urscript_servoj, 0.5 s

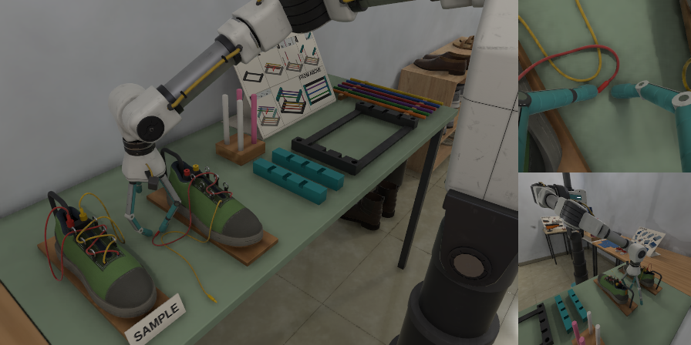R joints 80 1 -119 67 91 -60 34, 604 63 813, 0 0 -100, 83 56 0, 97, tips 0 -16 199, 13 7 199, -116 67 180. Torso joints 482. Camera -10 487 1419, 51 -67 -54, -80 -61 1
servoj([1.3890, 0.0244, -2.0738, 1.1757, 1.5829, -1.0386, 0.5969])
rq_move(114)
set_thumb([0.000, -0.016, 0.199])
set_index([0.013, 0.007, 0.199])
set_middle([-0.116, 0.067, 0.180])
set_torso([0.482])

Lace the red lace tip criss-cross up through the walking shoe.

servoj([1.3712, -0.0074, -2.0547, 1.1096, 1.5929, -1.0562, 0.3953])
set_thumb([0.000, -0.016, 0.200])
set_index([0.013, 0.008, 0.200])
